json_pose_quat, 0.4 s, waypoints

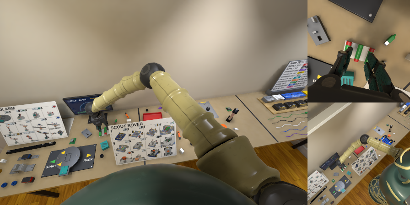R 689 283 841, 0 0 -100, 13 -99 0, 44. Base. Camera 128 -14 1673, 66 -12 -74, -18 -98 0
{"arm": {"position": [0.689, 0.283, 0.841], "rotation": [0.001, -0.998, -0.065, 0.001], "gripper": 0.044}, "base": [0.000, 0.000, 0.000]}

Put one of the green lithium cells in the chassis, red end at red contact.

{"arm": {"position": [0.688, 0.283, 0.837], "gripper": 0.043}}
